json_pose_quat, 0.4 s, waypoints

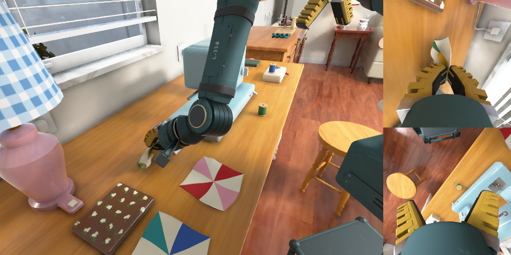R 464 21 314, 0 0 -100, 0 100 0, 87. L 423 497 74, 56 56 -60, 43 43 80, 2. Camera -21 513 402, 81 -21 -54, -28 -96 -4
{"right": {"position": [0.464, 0.021, 0.314], "rotation": [0.000, 0.000, -1.000, 0.000], "gripper": 0.087}, "left": {"position": [0.423, 0.497, 0.074], "rotation": [0.172, 0.342, 0.828, 0.410], "gripper": 0.002}}

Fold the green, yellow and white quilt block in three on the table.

{"left": {"gripper": 0.004}}
